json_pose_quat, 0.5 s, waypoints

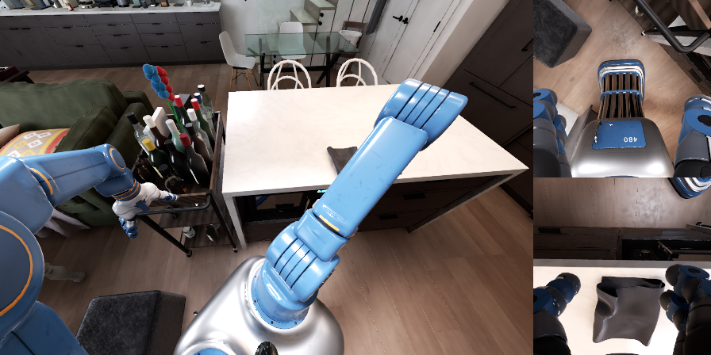R -17 -693 122, 0 0 -100, 73 68 0, 79, tips 0 -52 116, 16 50 117, -15 50 117. L 446 -25 195, 0 0 -100, 0 -100 0, 115, tips 0 72 116, 15 -71 117, -15 -71 117. Camera 27 -58 684, 39 -47 -79, -77 -64 0
{"right": {"position": [-0.017, -0.693, 0.122], "rotation": [0.000, -0.401, -0.916, 0.001], "gripper": 0.079, "thumb": [0.000, -0.052, 0.116], "index": [0.016, 0.050, 0.117], "middle": [-0.015, 0.050, 0.117]}, "left": {"position": [0.446, -0.025, 0.195], "rotation": [0.000, -1.000, 0.000, 0.000], "gripper": 0.115, "thumb": [0.000, 0.072, 0.116], "index": [0.015, -0.071, 0.117], "middle": [-0.015, -0.071, 0.117]}}

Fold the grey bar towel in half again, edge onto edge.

{"right": {"position": [-0.001, -0.703, 0.117], "rotation": [0.001, -0.433, -0.902, 0.002], "gripper": 0.063, "thumb": [0.000, -0.041, 0.116], "index": [0.016, 0.039, 0.117], "middle": [-0.015, 0.039, 0.117]}, "left": {"position": [0.447, -0.025, 0.195]}}
